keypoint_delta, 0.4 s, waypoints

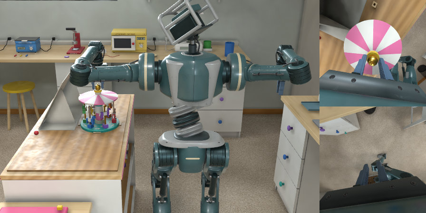R 613 657 1821, 0 100 0, 1 0 -100, 24. L -323 658 1891, -1 100 0, 97 1 25, 35. Base. Camera 887, 0 38 93, 100 0 0

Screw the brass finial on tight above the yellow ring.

R499500499502499502501500502 L500500500471500536529500464 B500500500
